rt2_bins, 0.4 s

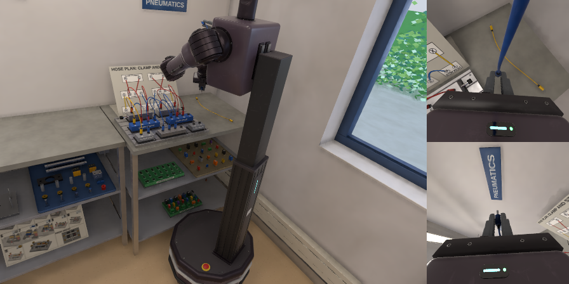R 494 -361 1399, 95 29 14, 16 -6 -98, 13. L 432 -319 1032, 29 -49 -82, -86 -51 0, 13. Base. Camera -481 1031 1612, 43 -75 -51, -82 -56 14

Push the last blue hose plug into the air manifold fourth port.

0 127 130 114 133 141 130 239 124 137 126 128 125 130 255 128 128 128
